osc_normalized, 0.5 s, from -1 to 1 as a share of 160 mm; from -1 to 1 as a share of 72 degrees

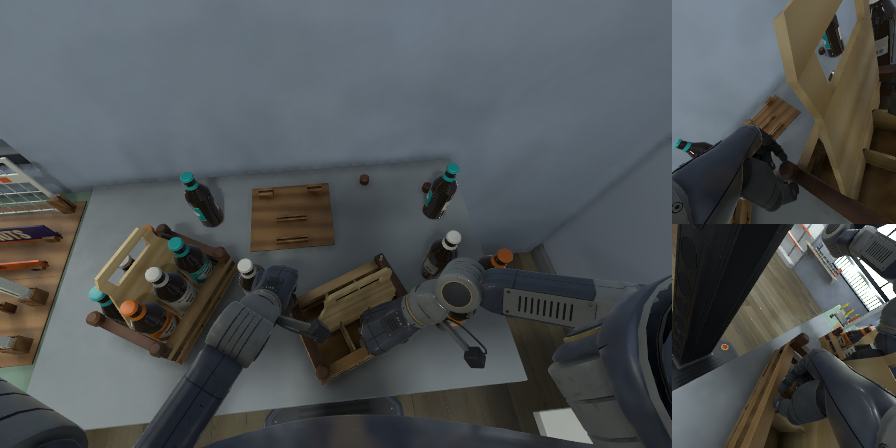R 211 -104 87, 9 5 -99, -36 93 1, 0, tips 15 37 124, 16 57 126, 6 44 74, -9 40 67, -21 39 59. L 307 67 112, 0 0 -100, -97 26 0, 20, tips 15 -23 124, 15 -71 125, 6 -43 74, -10 -40 66, -22 -39 59. Base. Head -6 60. Camera 96 -7 774, 50 -5 -87, -10 -99 0

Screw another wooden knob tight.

[0.000, 0.000, 0.000, 0.000, 0.000, 0.000, 0.90, 0.000, 0.000, 0.000, 0.000, 0.000, 0.000, 0.000, 0.000, 0.000, 0.000, 0.000, 0.000, 0.000, 0.000, 0.000, 0.000, 0.000, 0.000, 0.000, 0.000, 0.000, 1.00, 0.011, -0.100, -0.026, 0.013, 0.102, -0.028, 0.000, 0.000, 0.000, 0.000, 0.000, 0.000, 0.003, -0.003, -0.006, 0.000, 0.000, 0.000, 0.000, 0.000]
